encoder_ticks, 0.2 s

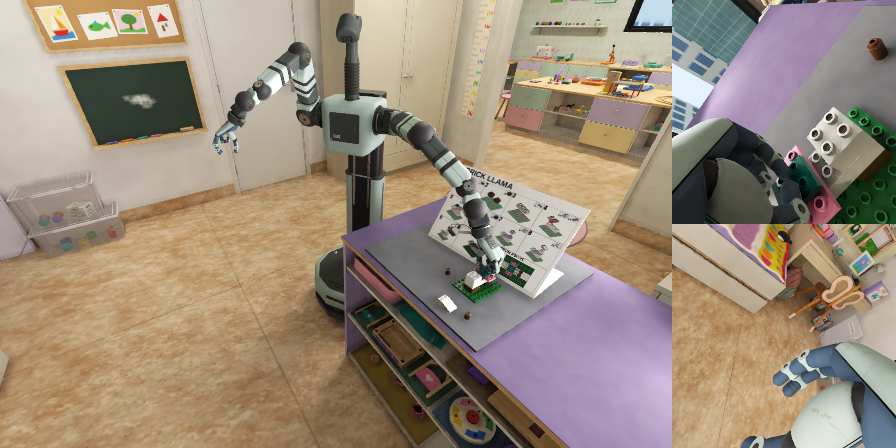R joints 157 -13 -9 102 19 -35 46, 522 -304 332, 0 0 -100, 50 -87 0, 47, tips 13 9 104, 20 69 105, 5 69 105, -8 34 55. L joints 103 32 -45 63 -20 -3 37, 469 674 66, 0 0 -100, -54 -84 -1, 0, tips 14 -31 89, 16 -47 91, 5 -36 62, -8 -34 55. Torso joints 748. Base. Camera 1346 640 752, -73 -42 -55, -48 88 -3
3833,1895,1942,3212,2264,1653,2568,47,13,9,104,20,69,105,5,69,105,-8,34,55,3222,2408,1538,2764,1821,2016,2466,0,14,-31,89,16,-47,91,5,-36,62,-8,-34,55,748,0,0,2048

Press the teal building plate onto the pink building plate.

3833,1894,1942,3210,2264,1650,2568,47,13,9,104,20,69,105,5,69,105,-8,34,55,3212,2411,1545,2755,1821,2012,2468,0,15,-35,88,16,-43,89,5,-36,60,-8,-34,53,748,0,0,2048
